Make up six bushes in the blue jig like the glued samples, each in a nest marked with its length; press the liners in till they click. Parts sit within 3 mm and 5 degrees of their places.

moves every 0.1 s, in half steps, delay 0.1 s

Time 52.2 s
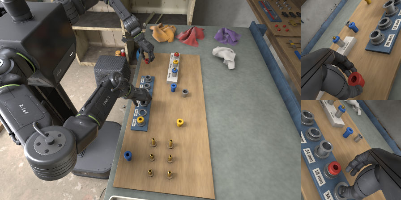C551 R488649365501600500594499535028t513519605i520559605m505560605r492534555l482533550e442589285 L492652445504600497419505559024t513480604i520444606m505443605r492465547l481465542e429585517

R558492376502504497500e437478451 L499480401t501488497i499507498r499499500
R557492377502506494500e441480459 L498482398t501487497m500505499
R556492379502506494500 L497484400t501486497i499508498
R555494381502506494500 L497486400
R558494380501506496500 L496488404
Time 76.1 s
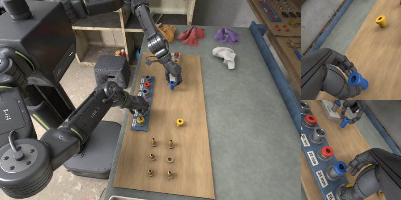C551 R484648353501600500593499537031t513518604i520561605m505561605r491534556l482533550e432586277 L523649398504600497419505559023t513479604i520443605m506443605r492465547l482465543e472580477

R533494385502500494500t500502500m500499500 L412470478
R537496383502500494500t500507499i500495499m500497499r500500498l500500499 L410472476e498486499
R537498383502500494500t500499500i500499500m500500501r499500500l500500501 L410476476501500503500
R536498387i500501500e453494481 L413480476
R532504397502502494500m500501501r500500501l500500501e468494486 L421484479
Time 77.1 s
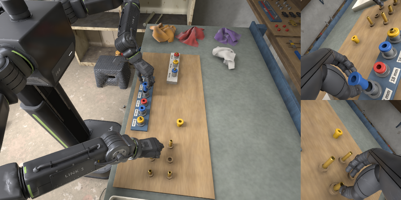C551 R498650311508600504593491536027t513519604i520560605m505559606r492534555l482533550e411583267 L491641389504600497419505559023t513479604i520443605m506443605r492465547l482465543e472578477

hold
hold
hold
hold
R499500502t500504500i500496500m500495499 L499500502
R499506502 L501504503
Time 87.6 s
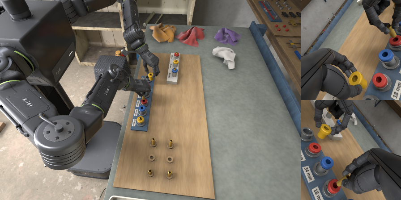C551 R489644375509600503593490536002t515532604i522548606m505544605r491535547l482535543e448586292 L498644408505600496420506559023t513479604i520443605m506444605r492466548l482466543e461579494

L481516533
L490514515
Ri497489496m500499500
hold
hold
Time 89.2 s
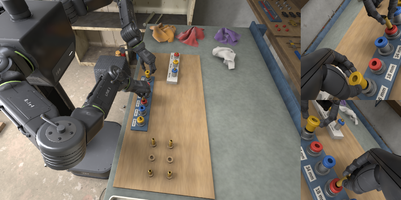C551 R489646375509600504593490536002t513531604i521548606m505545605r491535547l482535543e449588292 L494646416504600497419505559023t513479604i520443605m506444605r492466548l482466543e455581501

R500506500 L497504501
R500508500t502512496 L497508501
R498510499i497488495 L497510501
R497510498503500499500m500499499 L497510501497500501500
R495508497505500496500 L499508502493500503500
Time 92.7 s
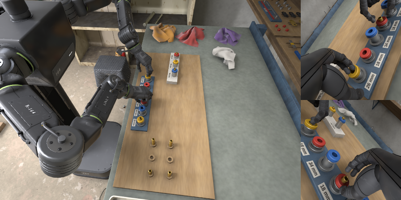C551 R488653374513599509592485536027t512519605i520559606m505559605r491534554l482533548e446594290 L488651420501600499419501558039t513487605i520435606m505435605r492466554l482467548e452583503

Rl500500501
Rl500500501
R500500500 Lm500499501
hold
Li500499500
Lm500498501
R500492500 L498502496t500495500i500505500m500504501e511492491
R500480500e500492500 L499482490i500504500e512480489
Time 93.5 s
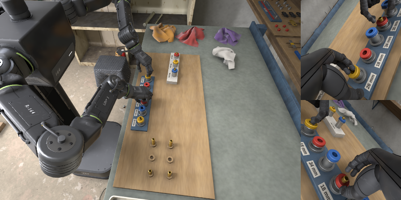C551 R488653374513599509592485536027t512519605i520559606m505559605r491534556l482533550e446594290 L489651419501600499419502558039t513486605i520435605m505435605r492466556l482467550e452584504

R502466487499498502500e494466487 L508466467502504501500t500495500i500504500m500504500
R502456465 L517458434500506500500i500501500
R504456436497496501500 L525468404499506497500t500493499i500503500m500503499r500500499l500500499
R505472412 L530482386498506496500t500499500i500501500m500501500r499500500l501500500
R508488397499496502500 L533494378498506496500t500494499i500503500m500504500r500500499l500500499e575498394
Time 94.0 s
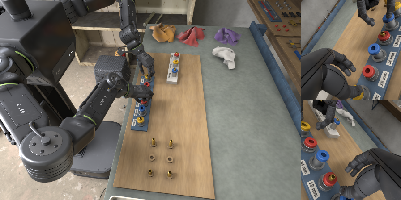C551 R490645368512599508592486537027t512519605i520559606m505559605r491534556l482533550e442588286 L492645408501600499421501561026t513479604i520440605m505441605r492466555l482467549e460579496

R509502393 L534498376497506498500t499503500i501500500m500499500r500500501l500500501e567500388
R509506393497498501500 L534500376497508498500m500499500e558506387
R509508393497498501500 L533500378495508497500i500499500e547508385
R509508393497496501500 L535498379496508495500
R509510393497496501500 L536498380496506495500
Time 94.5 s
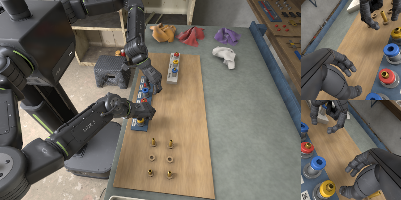C551 R492646344511599508591487540027t512519605i520559606m505559605r491534556l482533550e426584273 L500645380502600498424503565028t512481604i520441605m505441605r492466556l482467550e474579472

R509508396497496501500 L535498379496506495500
R509506396 L536500377496506495500
R509506396497498501500 L536500377496506495500e507514380
R510506394496498502500 L536500377496506495500e500512377
R511506397496496502500e471492493 L536498377496508495500
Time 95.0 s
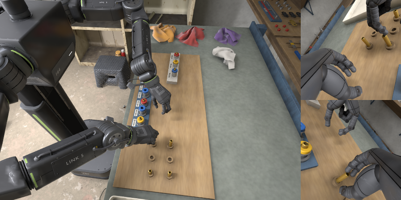C551 R494648320510599506590488542027t512519605i520559606m505559605r491534556l482533550e412582267 L508645353504600496427506569028t512481604i520441605m505440605r492466556l482467550e479582446

R510508398e477496495 L535498379496508495500e481536377
R509508407497496501500 L533498385496506495500e470558386
R507510421 L530504400494506494500e464570395
R505510441497498501500 L524508424e463560411
R503512463497498501500 L517512453496504495500e470542437
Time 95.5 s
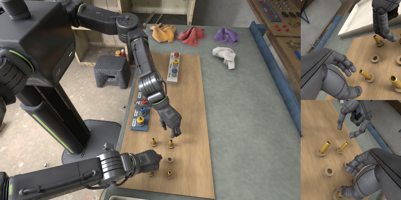C551 R496650300509599505589490545027t512519605i520559606m505559605r491534556l482533550e406581266 L515645329505600494431508572028t512481604i520441605m505440605r492466556l482467550e474590420

R501510484 L508512477e478530464
hold
R499500502 L500504500498500499500
hold
hold
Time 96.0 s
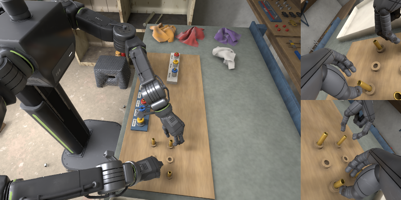C551 R497652295508600505589490545027t512519605i520559606m505559605r491534556l482533550e406582266 L518648322507600493433510573028t512481604i520441605m505440605r492466556l482467550e470596412

hold
hold
hold
R498496506 L498498506
R497496508
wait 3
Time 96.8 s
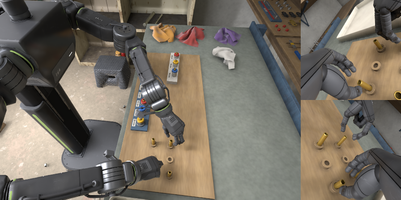C551 R497652296508600504589490545027t512519605i520559606m505559605r491534556l482533550e406582266 L518648323507599493433510573028t512481604i520441605m505440605r492466556l482467550e470596412

R499506502t500504500i500496500m501498500 L495506504t500497500i500502500m500502500
R500514500t500505500i500495500m501495500 L494514506t500495500i500504500m500504500
R500520500t500503499i500498499m500499500 L494520506i500504500m500504500
R499520502t501507498i499496499m500497499r500500499l501500500 L494520506t500499500i500501500m500501500r500500499
R497516501t500501500i500499500m500498500r500500499 L497514505t501494499i500503499m500502499r500500498l500500499
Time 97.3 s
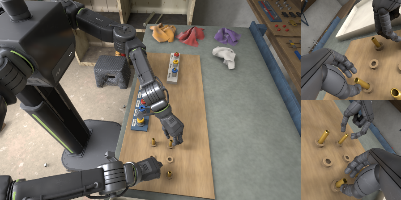C551 R497655295508600505589490545020t513523604i520555605m505556605r491534556l482533550e407583266 L517651323507599493432510573020t512477604i520444605m505444605r492466556l482467550e470597413

R498510503t500503500i500497500m500498500 L498508503t500501500i501500500m501500500r500500499
R498504503t500507498i500496499m500496499r500500498l500500498 L498504503t501496499i500502499m500502499
Rt500499500i500501500m500500501r500500501l500500501 Lt501493498i499504499m500504499r500500498l501499498
Rm500500501r500500501l500500501 Lt500501500i499499500m499500500r500500501l501500501
Lt500498500i500501500m500501500r500499500l501500500
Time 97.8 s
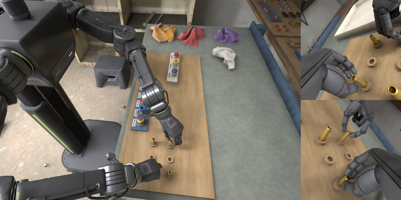C551 R497657295508600504589490545012t513528603i520552605m505553605r491534555l482533549e408583266 L517652323507599493433510573012t513471603i520447604m505447604r492466554l482467549e470599413

Lt499504501i501498501m500499501r500500502l500500501
Lt500499500i500499500r500500501
L497498501500498500500t500499501i500502501m500503501
L497498501500496500500m500504501
L499498502500494500500t500498501i500503500m500505500e494510491
L499498502500494500500t500497500i500505500m500505500e493510493
L498498503500492500500t499496500i500505500m500506500e493510496
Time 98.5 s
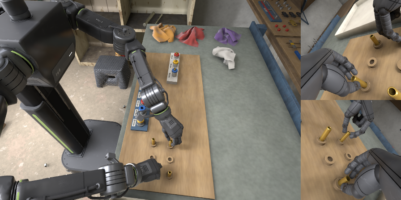C551 R497657295508600504589490545017t513525604i520554605m505554606r491534556l482533550e408583266 L517652323507600493431510572010t513472604i520448605m505450606r492466556l482467550e469599412

L498494503t499496500i500505500m500505500
L498482503500494500500t500498499i500501499m500501499
L496466509t501492497i499502499m500502498r500500499l500500499
L487450530500496500500t502486495i499504498m500505497r500500497l500500498
L474444557500496500500t502486495i499506498m499506497
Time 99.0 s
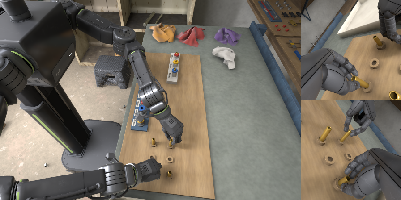C551 R497657295508600504589490545017t513525604i520554605m505554606r491534556l482533550e408583266 L517650323507600493428510569006t513471605i520451605m505453605r492466555l482467550e470599412

L461452587500494500500i499507498m499507497l501500498
L454466606500494500500t501488496i498508497r500500498l501499498e535482614
L450478616500494500500m500504498r500500498
L450484618502494501500i498510497r500500498l500500498
L450488618501494503500
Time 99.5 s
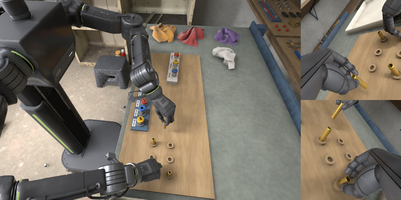C551 R497657295508600504589490545017t513525604i520554605m505554606r491534556l482533550e408583266 L510641341509599493425511565001t514467604i520450606m505457604r492466552l483466546e477595434

L450488618501494503500i498510496m500501500r500500498l500500498e500484613
L449488617e493478608
L449488617501496503500e485478605
L450488616502494504500r500499498l500499499
L451490614503494502500
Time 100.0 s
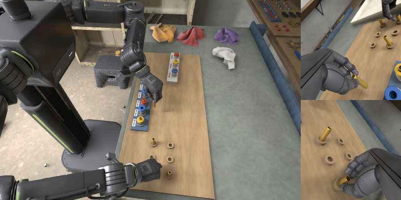C551 R497657295508600505589490545017t513525604i520554605m505554606r491534556l482533550e408583266 L500638366509599493423511562001t513467604i521450605m505457604r492466549l482466544e477592460

L455494604502494501500
L461496592502494501500
L470502567i497510496r499499499l500499499
L481506543
L488508521
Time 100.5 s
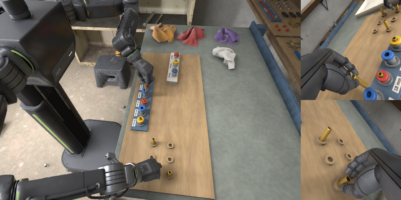C551 R497657295508600505589490545017t513525604i520554605m505554606r491534556l482533550e408583266 L491637387509599494420511559001t513467604i520450605m504457604r492465548l482465543e470592480

L494504508t500491497i499509497m501499500r500499500
hold
Li498510497
Li497511496
hold
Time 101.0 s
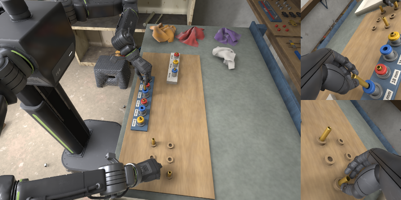C551 R497657295508600504589490545017t513525604i520554605m505554606r491534556l482533550e408583266 L490638389508599494420510559001t513467604i521450606m505456604r492464547l482464543e469592482

L499502502
L502504501i498510496
L501506503t501490496
L501508503
L498510503497500501500i497511496
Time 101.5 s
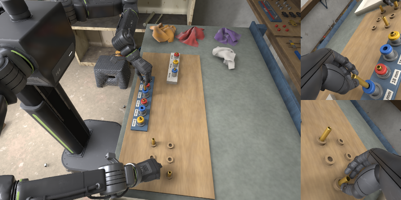C551 R497657295508600504589490545017t513525604i520554605m505554606r491534556l482533550e408583266 L490638389508599494420510559001t513467604i521450606m505456604r492464547l482464543e469592482

L497510505496500499500
L497508505494498498500
L497506505
L497508505494500498500
L497508505494500498500
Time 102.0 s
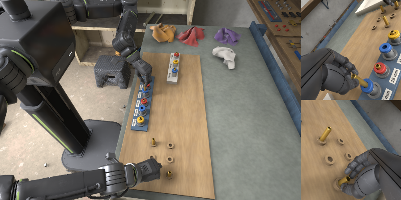C551 R497657295508600504589490545017t513525604i520554605m505554606r491534556l482533550e408583266 L490641390509599492419512558001t513467604i521450606m505456604r492464547l482464543e468594483

L498510503e497504505
L498510503e499502502
L498510503e500502500
L498510503
L498512503
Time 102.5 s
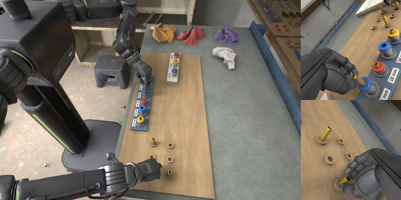C551 R497657295508600504589490545017t513525604i520554605m505554606r491534556l482533550e408583266 L490643390509599489419514557001t513467604i521450606m505456604r492464547l482464543e467596484

L499512502
L499512502
L497512501
L497512501
L499512502
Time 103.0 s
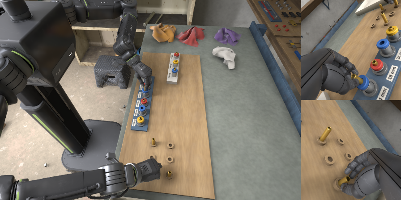C551 R497657295508600504589490545017t513525604i520554605m505554606r491534556l482533550e408584266 L490646390509599489419514557001t513467604i521450606m505456604r492464547l482464543e467597484

L499510502
L498510503
hold
hold
hold
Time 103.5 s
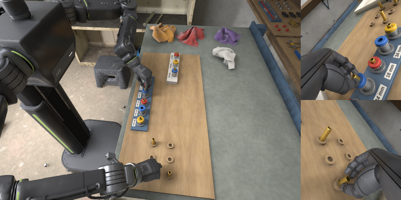C551 R497657295508600504589490545017t513525604i520554605m505554606r491534556l482533550e408584266 L490649390509599489419514557001t513467604i521450606m505456604r492464547l482464543e466599484

hold
R499498502500498500500t500504500i500495500m500494499 L497500501500498500500t500495498i498506498
R501498503500496500500 L497500501500496500500t501500500i500501500
R501498503500494500500t500504500i500495500m500494500 L499498502500494500500t500501500i500499500m500499500
R501498503500494500500t500504500i500495500m500495500 L499496502500494500500t500501500i500498500m500498500
R499498502500494500500i500495500m500495500 L499490504t500502500m500497500
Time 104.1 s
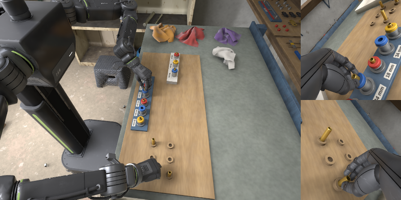C551 R497657295508600505588490547008t513528604i520550605m505548605r491534556l482533550e408584266 L490649390509599489418514556004t514468604i521448606m505456604r492464547l482464543e467599484

R498496503498494499500t500499500 L500484507500496500500t500503499i500498499m500496500
R498482503t500505499i499498499m500498499r500500499 L507478522502496501500t499509500i499493499m500488501r500500501l500501503
R498462506t501511496i499497498m499497497r500500497l500500498 L512474539503496502500t499514501i499488500m500484501r500502505
R498436528500500500500t501516495i499496498m499496497 L520474561503494502500t499518501i499485500m500481501r500501504l500501503
R497422555t501514495i499495498l501500498 L524474573502494504500i500490500l501502504e467464553
